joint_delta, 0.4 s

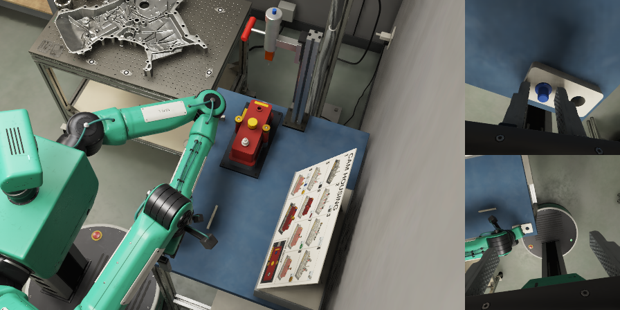R joints 127 14 -79 77 -57 115 -107, 501 -18 524, 0 0 -100, 0 -100 0, 110. L joints 71 45 -88 134 84 -88 102, 343 140 32, -20 -6 -98, 25 -97 0, 30. Torso joints 622. Base. Camera 747 -351 1672, -16 45 -88, 94 34 1

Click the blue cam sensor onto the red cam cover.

L500500500499500501499470 B500500500
